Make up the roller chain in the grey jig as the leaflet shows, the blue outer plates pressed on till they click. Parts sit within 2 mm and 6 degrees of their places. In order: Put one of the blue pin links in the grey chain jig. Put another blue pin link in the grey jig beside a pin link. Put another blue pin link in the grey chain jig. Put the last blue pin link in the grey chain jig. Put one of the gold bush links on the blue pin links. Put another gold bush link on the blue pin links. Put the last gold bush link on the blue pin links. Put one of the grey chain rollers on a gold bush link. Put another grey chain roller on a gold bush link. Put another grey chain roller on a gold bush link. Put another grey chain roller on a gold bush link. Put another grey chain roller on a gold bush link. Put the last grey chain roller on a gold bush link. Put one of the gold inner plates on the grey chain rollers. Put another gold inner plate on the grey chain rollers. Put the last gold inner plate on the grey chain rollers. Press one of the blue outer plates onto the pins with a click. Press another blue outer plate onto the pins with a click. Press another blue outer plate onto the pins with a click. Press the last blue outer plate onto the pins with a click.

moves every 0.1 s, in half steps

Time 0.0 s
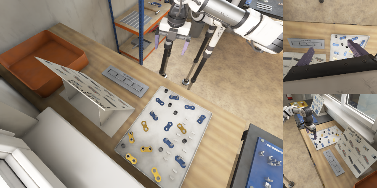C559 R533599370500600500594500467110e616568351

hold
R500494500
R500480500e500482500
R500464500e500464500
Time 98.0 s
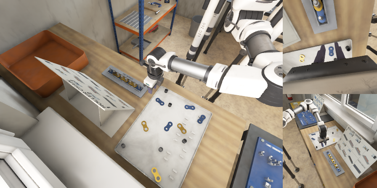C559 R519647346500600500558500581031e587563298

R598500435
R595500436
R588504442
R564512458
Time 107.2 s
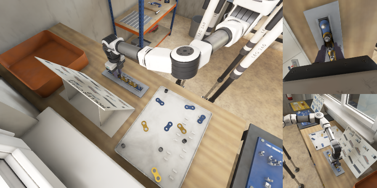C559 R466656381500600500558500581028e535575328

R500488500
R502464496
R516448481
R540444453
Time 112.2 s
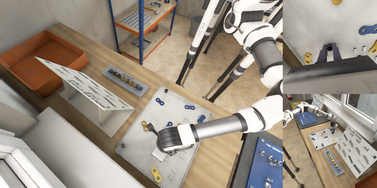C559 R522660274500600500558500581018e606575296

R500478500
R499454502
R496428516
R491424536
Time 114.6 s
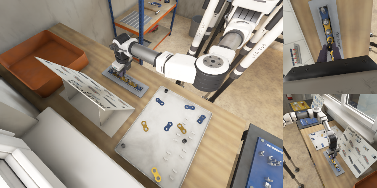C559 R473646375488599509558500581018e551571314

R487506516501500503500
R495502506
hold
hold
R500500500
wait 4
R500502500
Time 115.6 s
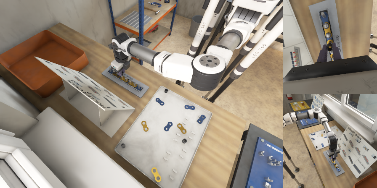C559 R472647377487599509558500581018e549572315

R500506500
R502510501
R503510499
R503510499
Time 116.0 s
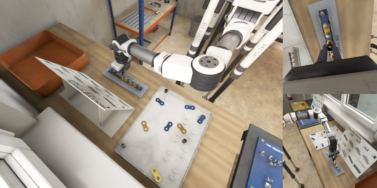C559 R472648377487599509558500581018e549573315

R502508496
R501506498
R497504501
R496504503
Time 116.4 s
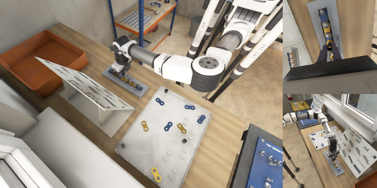C559 R472650376487599509558500581018e549573315

R495504504
R496504503496500494500
R499504502489500486500
R499506502487500482500
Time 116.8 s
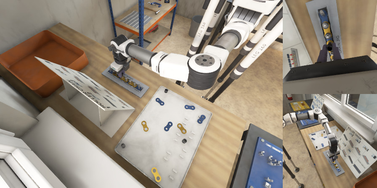C559 R472650377492600506558500581018e545573318

R500510500489500486500
R500510500494500490500
R500512500
R500512500
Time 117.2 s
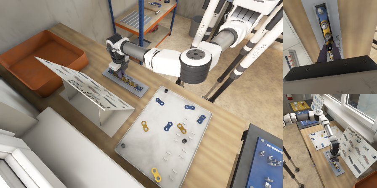C559 R472652377500600501558500581018e541573322

R500512500
R500510500
R500510500
R500510500
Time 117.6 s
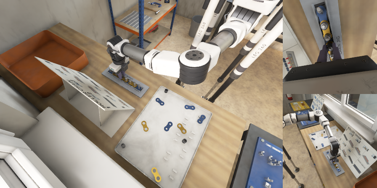C559 R472655377500600501558500581018e541574322

R500508500
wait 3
R500500500500500500514
R500500500500500500509
hold
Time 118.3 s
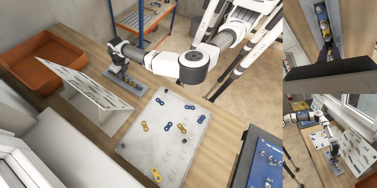C559 R472656377500600501558500581018e541574322

hold
hold
hold
hold
hold
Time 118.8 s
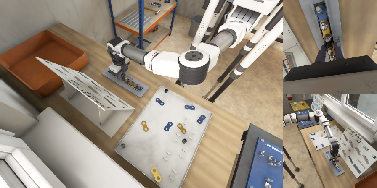C559 R472656377500600501558500581027e541574322

R503488499
R504466497
R516448481
R538444456500496500500
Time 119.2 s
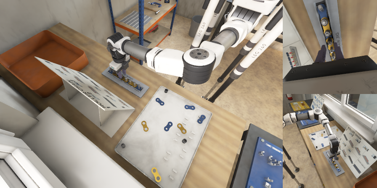C559 R474648374500600500558500581027e543571321

R559458432500494500504
R571478417500494500500
R575496410499494497500e591496441
R576500408499492497500e594496447
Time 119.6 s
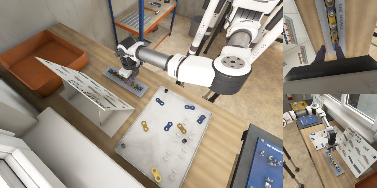C559 R489644357500600500554500584031e559566308

R578502409501492498500
R578500409500492500500
R579500410500494500500
R578500409501494498500
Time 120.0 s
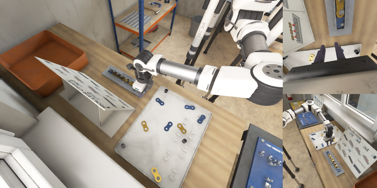C559 R505644338499600501550500587031e581564299

R578500409499492497500
R578500409498492499500
R578500409500492500500
R578500409500492500500
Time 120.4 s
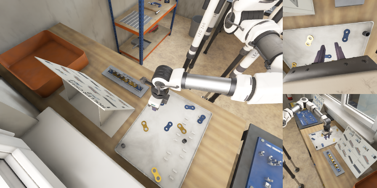C559 R521644320500600501545499590031e603562296

R578500412501494498500
R578500412499494497500
R578500409498492499500
R578502409500492500500
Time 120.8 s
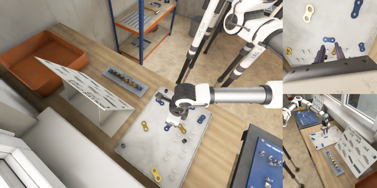C559 R537644301500600500540500592031e621561298

R577504411500492500500
R575510415500494500500
R559518432500494500500
R536528460
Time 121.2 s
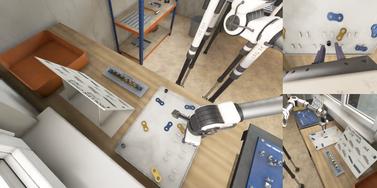C559 R550647286499600501536499593031e635562301

R514526482498498499500
R504516493
R501506498
hold
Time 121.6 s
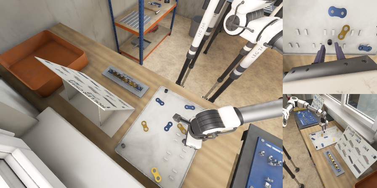C559 R551650284500600500535500594031e636563302

hold
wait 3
R501512498
R502524496
R502534496
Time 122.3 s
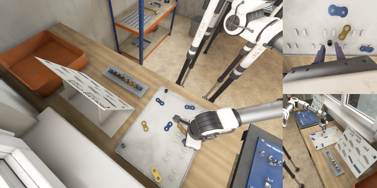C559 R552653284500600500535500594031e635565301

R501538498
R501534498e495524497
R500528500e495522497
R500518500e496516498
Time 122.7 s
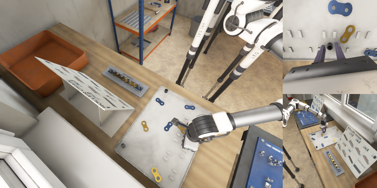C559 R552660283500600501535500594031e635569301

R500508500
hold
hold
R500500500500500500469
hold
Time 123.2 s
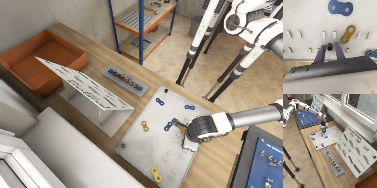C559 R552660284500600500535500594031e635570301

hold
hold
hold
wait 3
R500478500
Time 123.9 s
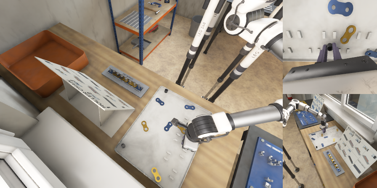C559 R552660284500600500535500594018e635570301

R496456503
R487432516
R472426533
R451446556502504501500
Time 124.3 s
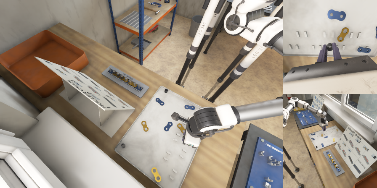C559 R549648287500600500535500594018e634563301

R434478576503508504500
R427498586503508504500
R426500588502508505500
R426500588502508505500
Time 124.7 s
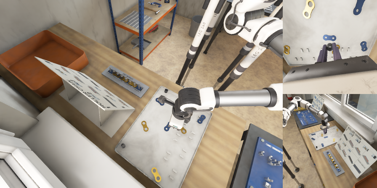C559 R535645303497600501540500592018e623562298

R426500588502508505500
R425500590503508504500
R426500588504508505500
R426500588504508506500
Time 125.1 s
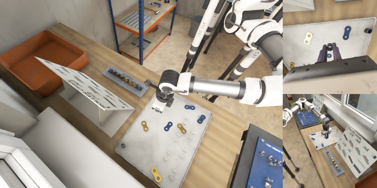C559 R520645322495600503545499589018e607564296

R426500588502506505500
R426500588503506504500e412518505
R426500588503508504500e406520513
R428500589502508505500
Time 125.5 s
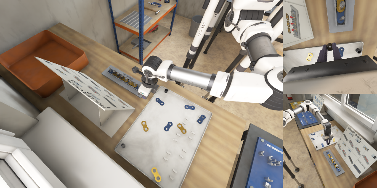C559 R505646340492600505550499587018e588567297

R428498589502508505500
R427498586502508505500
R426500588503508504500
R429500587504508505500
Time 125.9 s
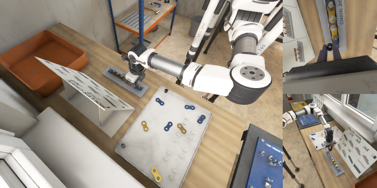C559 R490645358490599507555500584018e568570304

R434500581504506505500
R452504559503504504500
R471506535501502503500
R486506515
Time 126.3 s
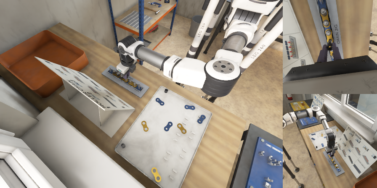C559 R479646371488599509558499582018e556572310

R495504506
R499502502500502500500
hold
hold
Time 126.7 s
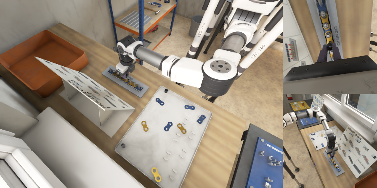C559 R479647372488599509558499581018e555572311

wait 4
R500502500
R499506502
R499508502
R502510501
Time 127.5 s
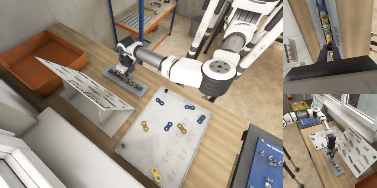C559 R479648372488599509558499581018e555573311

R504510497499500502500
R504508497
R501506498
R497504501
